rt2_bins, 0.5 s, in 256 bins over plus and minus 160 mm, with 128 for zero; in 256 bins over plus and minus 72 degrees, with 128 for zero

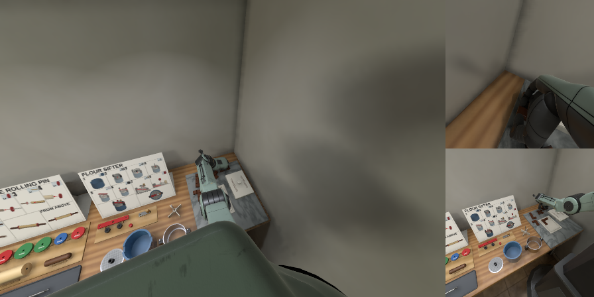R 285 672 18, 3 25 -97, 100 -5 2, 10, tips 23 36 127, 24 78 131, 8 53 81, -13 49 72. Base. Head 67 47. Camera 59 71 916, 26 62 -74, 92 -38 0

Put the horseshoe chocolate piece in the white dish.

0 128 128 141 127 128 133 214 128 124 128 127 133 128 128 128 133 128 128 132 128 128 128 128 128
